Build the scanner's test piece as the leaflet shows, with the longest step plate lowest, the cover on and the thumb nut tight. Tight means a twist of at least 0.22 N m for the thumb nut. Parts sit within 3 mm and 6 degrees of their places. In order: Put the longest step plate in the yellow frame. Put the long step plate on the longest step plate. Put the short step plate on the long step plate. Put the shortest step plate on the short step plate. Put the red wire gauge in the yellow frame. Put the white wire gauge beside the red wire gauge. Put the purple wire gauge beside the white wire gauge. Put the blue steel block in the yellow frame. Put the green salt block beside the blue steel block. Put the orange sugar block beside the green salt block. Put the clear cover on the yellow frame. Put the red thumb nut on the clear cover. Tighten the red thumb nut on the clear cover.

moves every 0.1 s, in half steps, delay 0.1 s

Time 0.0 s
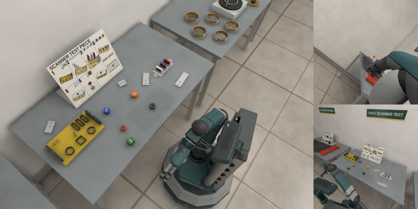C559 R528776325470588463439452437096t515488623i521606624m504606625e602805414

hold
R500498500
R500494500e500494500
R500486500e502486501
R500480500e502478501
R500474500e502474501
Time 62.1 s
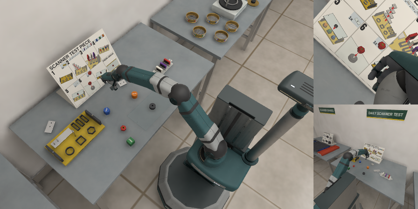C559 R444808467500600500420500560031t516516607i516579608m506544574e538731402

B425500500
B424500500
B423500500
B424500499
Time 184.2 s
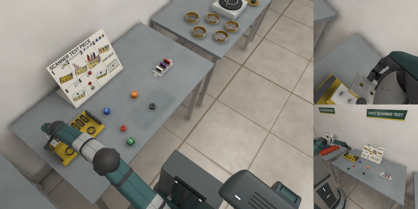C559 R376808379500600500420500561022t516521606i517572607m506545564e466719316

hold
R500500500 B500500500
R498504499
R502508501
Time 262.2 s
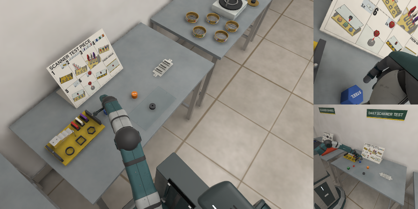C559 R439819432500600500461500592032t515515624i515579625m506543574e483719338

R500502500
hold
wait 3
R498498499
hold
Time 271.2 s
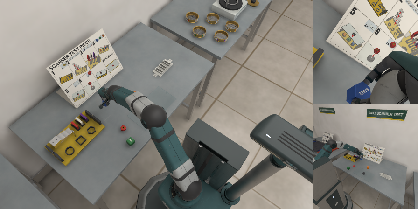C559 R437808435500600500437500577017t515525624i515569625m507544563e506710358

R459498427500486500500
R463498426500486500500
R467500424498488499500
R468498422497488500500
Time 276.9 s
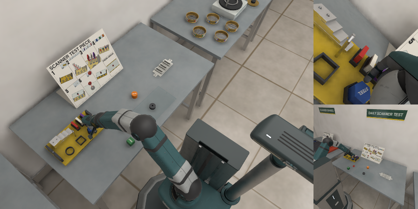C559 R421821399500600500420500560033t515514624i515580625m507543574e497708346

R500494500
R502490501
R503480500
R501470498
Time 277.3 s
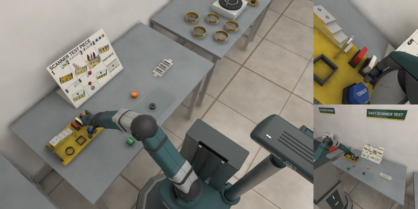C559 R421819399500600500420500560033t515514624i515580625m507543574e498708345

R500458497
R499448492
R497454472498496499500
R494474441498492499500
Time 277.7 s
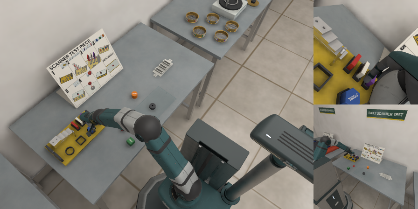C559 R421810398500600500420500560033t515514624i515580625m507543574e501704342

R492492418496492502500
R492500408495494503500
R497502409492498506500
R499502409488504508500
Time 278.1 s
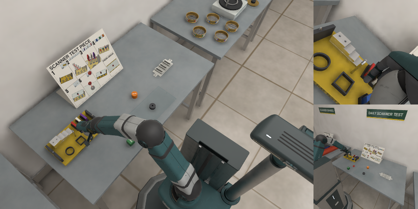C559 R419808381498600497417500556033t515514624i515580625m507543574e503699335

R503502412484510510500
R507502413483512512500
R511502414483512512500
R513502415481514513500
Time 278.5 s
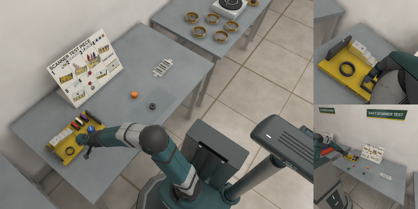C559 R420808362490599487421500562033t515514624i515580625m507543574e506695328

R516502417483514514500
R522502417483510514500
R524502417484508513500
R525504419486504511500
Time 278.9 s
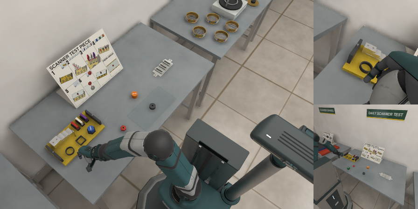C559 R424809344477594476427500568033t515514624i515580625m507543574e510692322

R524504424488502511500
R524502432491498508500
R523502444493496505500
R518502456496496502500
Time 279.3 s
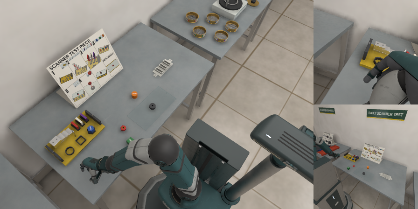C559 R429809330471591469427500569033t515514624i515580625m507543574e514689317

R514502467497496500500
R509500476500496500500
R504500485
R501500493500498500500
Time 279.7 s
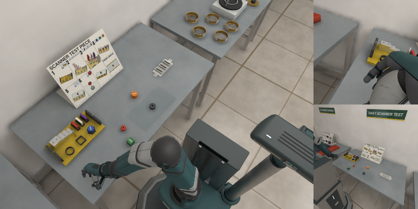C559 R432809324471590467425500567033t515514624i515580625m507543574e516688315

hold
hold
hold
B497500500
B489500500
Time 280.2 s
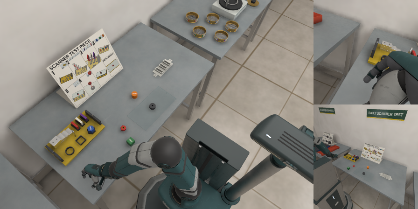C559 R432809323471590467425500566033t515514624i515580625m507543574e516688315

B478500500
B466500500
B456500500
B448500500
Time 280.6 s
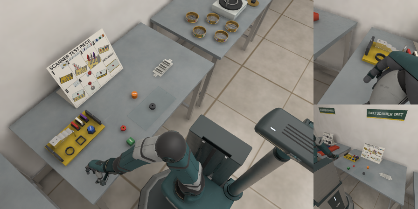C559 R437809330471590467425500566033t515514624i515580625m507543574e522688321

B441500500
B436500500
B434500501
B434500501
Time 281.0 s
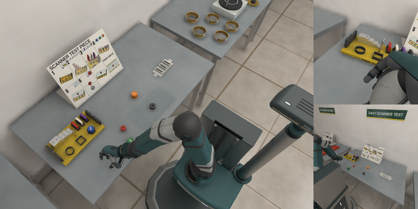C559 R452809349471590467425500566033t515514624i515580625m507543574e537688341

B436500500
B440500500
B447500500
B456500500
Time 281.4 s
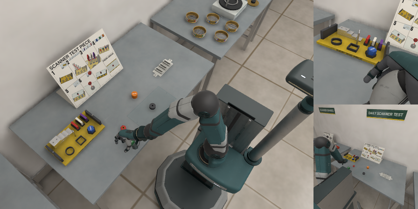C559 R469809371471590467425500566033t515514624i515580625m507543574e553688363

B466500500
B477500500
B488500500
hold
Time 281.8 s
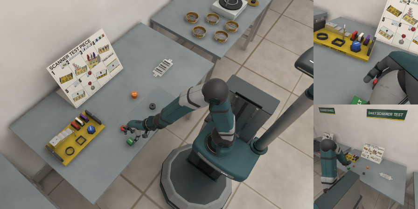C559 R479809383471590467425500566033t515514624i515580625m507543574e563688375

hold
hold
hold
R500504500
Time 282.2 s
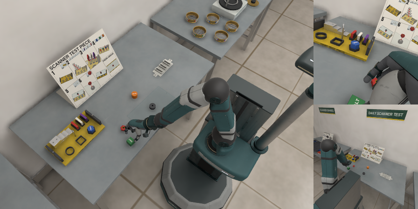C559 R479809384471590467425500566033t515514624i515580625m507543574e563688376

R501508498
R500514500
R500520500
R498524499
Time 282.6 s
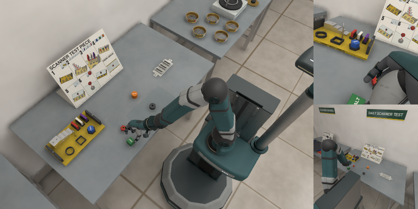C559 R479811384471590467425500566033t515514624i515580625m507543574e562689376

R498524499
R499524502
R499522502
R499516502
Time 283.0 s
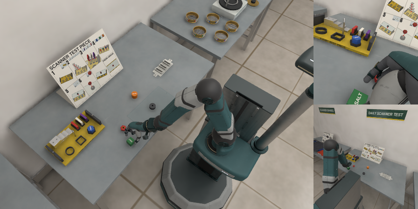C559 R479816384471590467425500566033t515514624i515580625m507543574e556691377

R497508500
R499504502
R500502500
hold
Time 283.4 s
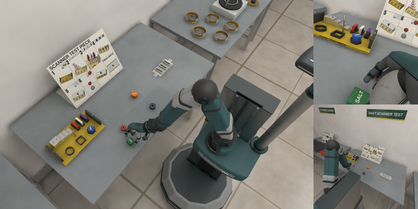C559 R478819384471590467425500566033t515514624i515580625m507543574e554693378

hold
R500502500
R499504502
R500508503
R502512501
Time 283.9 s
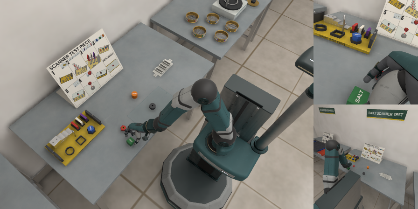C559 R478819384471590467425500566033t515514624i515580625m507543574e553693378

R502516501
R500516500
R500514500
R500514500
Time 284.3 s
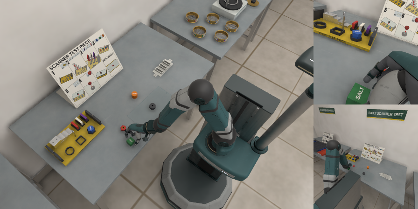C559 R479822384471590467425500566033t515514624i515580625m507543574e550695378

R500510500
R500506500
hold
hold
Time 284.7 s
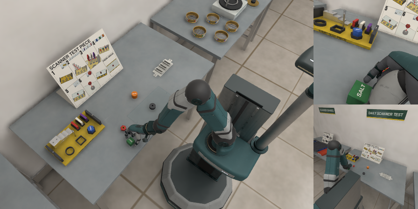C559 R478824384471590467425500566033t515514624i515580625m507543574e548696379

hold
hold
hold
R502500501
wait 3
Rt500505500i501495500
hold
Rt500505500i501495500
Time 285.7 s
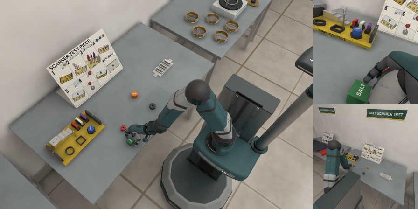C559 R479824384471590467425500566030t515516624i515577625m507543574e548696379

Rt500504500i500495500
Rt500504500
Rt500504500i500496500
Rt500504500i500496500
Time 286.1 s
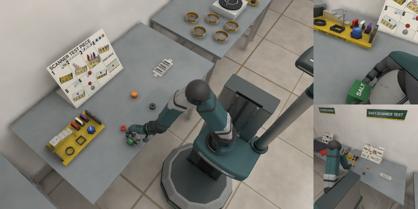C559 R479824384471590467425500566022t515521624i515572625m507543574e548696379

Rt500504500i500496500
Rt500504500i500496500
Rt500502500i500498500
Rt500507498i501493498m500500499
Rt500512497i501488497m500500497
Rt501512497i502487497
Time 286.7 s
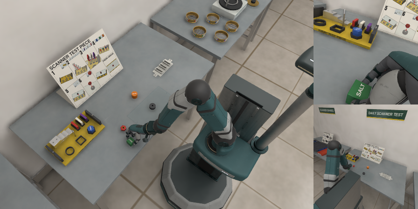C559 R479824384471590467425500566018t515524625i515569625m507543574e548696379

Rt501513497m500500497
Rm500500497
Rm500500497
Ri501487497m500500497
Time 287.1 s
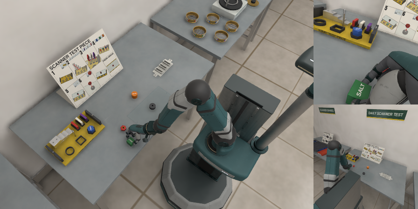C559 R479824384471590467425500566016t515525624i516568625m507543569e548696379

hold
Rm500500497
hold
R500498500m500500497
R500494500
R500490500
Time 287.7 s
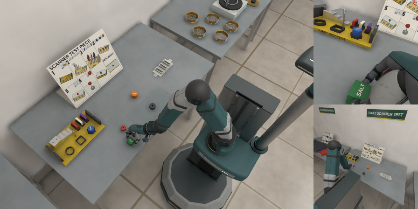C559 R479824384471590467425500566016t515525624i516568625m507543565e548696379

R500488500m500501499
R500486500
R500478500
R500468500
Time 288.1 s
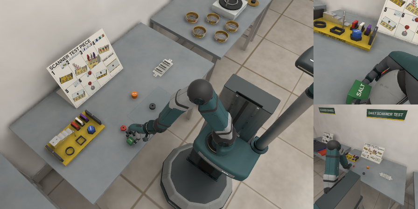C559 R479822384471590467425500566017t515525624i516568625m507544563e550695378

R493462499
R477462499
R453470500
R433486502500498500500
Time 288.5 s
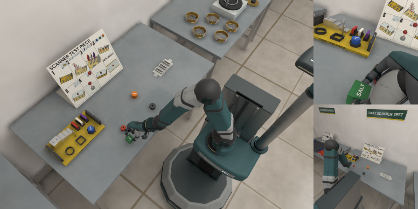C559 R476815384471590467425500566017t515525624i516568625m507544563e556691377

R421496502
R416498501500496500500
R418498500
R419498501
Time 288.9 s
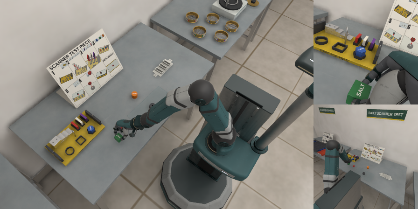C559 R461813385472590466424500564017t515525624i516568625m507544563e550695377

R420498499500498500500
R420498499
R420496499500498503500
R420496499500498503500
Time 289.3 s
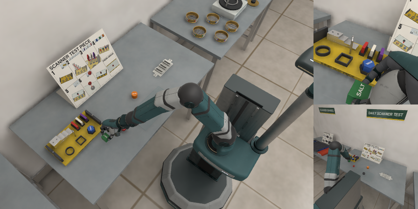C559 R443812384473590466422501563017t515525624i516568625m507544563e540701378

R419494501502498501500
R418494503502498501500
R423498502
R430506500500498500500t502512498m500501499
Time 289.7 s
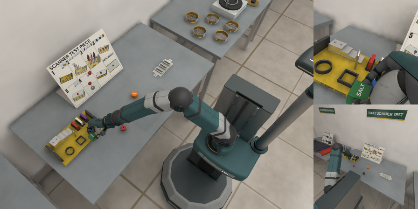C559 R425811384474590465421500562017t515525624i516568625m507544563e531709378

R440512500
R456518500
R469518500500500503500
R480512499
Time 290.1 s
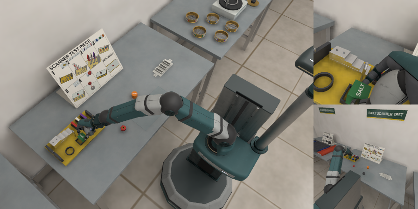C559 R412814384475590465421501561018t516524624i516568625m507545562e523719379

R490506500
R497502500
hold
hold
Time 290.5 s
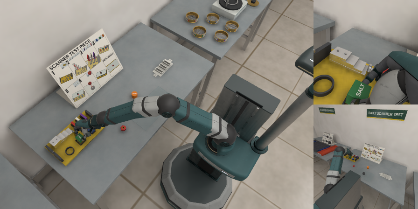C559 R409816384474590465420500561018t516524625i516568625m507545562e521722379

hold
R498498499
R498502499
R498508499
R500510500
R500508500
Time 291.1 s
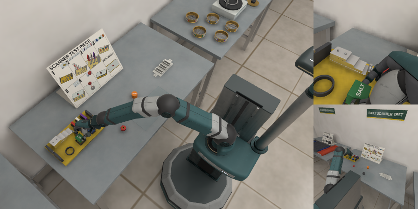C559 R409817384474590465420500561018t516524625i516568625m507545562e521722379

R500506500
R498504499
hold
R500502500
